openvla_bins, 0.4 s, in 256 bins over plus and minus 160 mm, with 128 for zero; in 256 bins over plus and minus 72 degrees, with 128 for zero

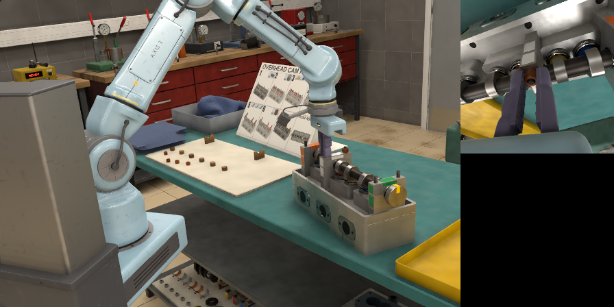R 222 -9 1132, 10 94 32, -24 -29 93, 12. Base. Camera 535, -9 -94 -32

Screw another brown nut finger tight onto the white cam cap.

130 128 127 133 168 141 1 128 128 128
